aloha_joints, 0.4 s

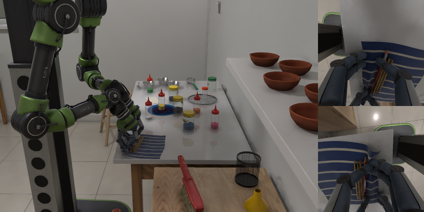R joints -50 -29 124 -30 -70 -127, 272 -71 20, -3 0 -100, -100 -2 3, 0, tips 0 -5 143, 12 5 145, -12 3 144. L joints -55 -27 122 -34 -73 -120, 273 50 17, 1 0 -100, 100 1 1, 21, tips 0 20 146, 12 -18 146, -12 -18 147. Torso joints 618. Base. Camera 507 -1347 728, -7 93 -37, 100 7 -1
[-0.958, -0.467, 2.125, -0.596, -1.267, -2.100, 0.17, 0.000, 0.020, 0.146, 0.012, -0.018, 0.146, -0.012, -0.018, 0.147, -0.868, -0.505, 2.162, -0.522, -1.224, -2.219, 0.00, 0.000, -0.005, 0.143, 0.012, 0.005, 0.145, -0.012, 0.003, 0.144, 0.618, 0.000, 0.000, 0.000]

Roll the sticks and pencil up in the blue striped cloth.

[-0.958, -0.468, 2.117, -0.597, -1.259, -2.095, 0.17, 0.000, 0.020, 0.146, 0.012, -0.019, 0.146, -0.012, -0.018, 0.147, -0.867, -0.505, 2.162, -0.522, -1.224, -2.220, 0.00, 0.000, 0.002, 0.140, 0.012, -0.001, 0.143, -0.012, -0.001, 0.142, 0.618, 0.000, 0.000, 0.000]
